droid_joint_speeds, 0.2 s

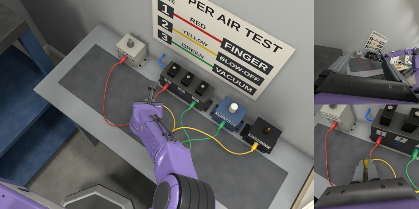R joints 145 17 27 118 75 22 71, 547 -103 74, 55 21 -81, 37 -93 0, 13. L joints 170 6 -77 114 146 -160 138, 322 459 366, 72 -69 -7, -64 -71 30, 94. Torso joints 723. Camera 206 -293 1010, 34 16 -93, 42 -91 0

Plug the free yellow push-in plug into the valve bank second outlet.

[-0.11, 0.16, 0.09, 0.22, -1.33, 0.80, 1.23, 1.00, 0.00, 0.00, 0.00, 0.00, 0.00, 0.00, 0.00, 0.00, -0.001]
